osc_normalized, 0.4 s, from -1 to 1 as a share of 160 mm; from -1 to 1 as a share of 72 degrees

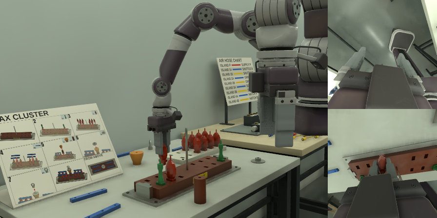R 469 -141 932, 1 -1 -100, -66 -75 0, 24. L 240 409 1093, 1 -1 -100, 0 -100 1, 94. Base. Camera 425 1041 1222, 3 -99 -12, -100 -3 -3

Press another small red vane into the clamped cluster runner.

[-0.309, 0.422, -0.025, 0.000, 0.000, 0.000, 1.00, -0.001, 0.003, -0.001, 0.000, 0.000, 0.000, -1.00, 0.000, 0.000, 0.000]
